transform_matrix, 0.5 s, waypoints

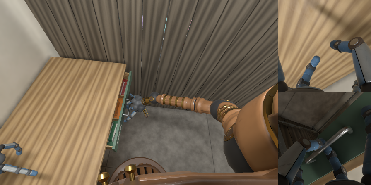R 614 -61 728, 27 65 -71, 28 65 71, 0, tips 0 -10 178, 116 0 177, 0 2 174, -124 0 174. L 343 556 997, 13 -6 -99, -79 60 -14, 44, tips 0 32 179, 146 0 157, 0 -32 179, -146 0 157. Base. Head -15 57. Camera 103 -16 1739, 52 -14 -84, -26 -97 0
right matrix: -0.921 0.280 0.272 0.614 0.390 0.651 0.651 -0.061 0.005 0.705 -0.709 0.728; gripper: 0.000; thumb: 0.000 -0.010 0.178; index: 0.116 0.000 0.177; middle: 0.000 0.002 0.174; ring: -0.124 0.000 0.174
left matrix: -0.597 -0.792 0.131 0.343 -0.802 0.595 -0.056 0.556 -0.034 -0.138 -0.990 0.997; gripper: 0.044; thumb: 0.000 0.032 0.179; index: 0.146 0.000 0.157; middle: 0.000 -0.032 0.179; ring: -0.146 0.000 0.157
base: 0.000 0.000 0.000
head: -0.261 0.995

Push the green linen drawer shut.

right matrix: -0.920 0.279 0.274 0.617 0.391 0.652 0.649 -0.057 0.002 0.705 -0.710 0.730; thumb: 0.000 0.011 0.164; index: 0.117 0.000 0.176; middle: 0.000 -0.019 0.158; ring: -0.129 0.000 0.170
left matrix: -0.597 -0.792 0.131 0.343 -0.802 0.595 -0.056 0.556 -0.034 -0.139 -0.990 0.997; thumb: 0.000 0.031 0.179; index: 0.146 0.000 0.158; middle: 0.000 -0.031 0.179
